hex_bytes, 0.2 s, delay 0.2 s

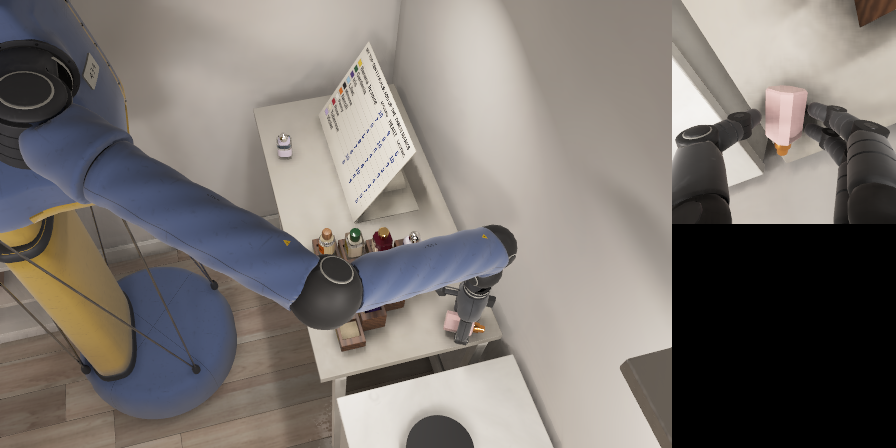R 323 1422 656, 0 100 0, 27 0 96, 60, tips 0 -42 177, 15 40 178, -15 40 178. Base. Camera 1456, 1 83 55, 100 -1 0

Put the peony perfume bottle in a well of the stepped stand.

7F97FB7FE800800800B138008218018007E18008007E8800800800800
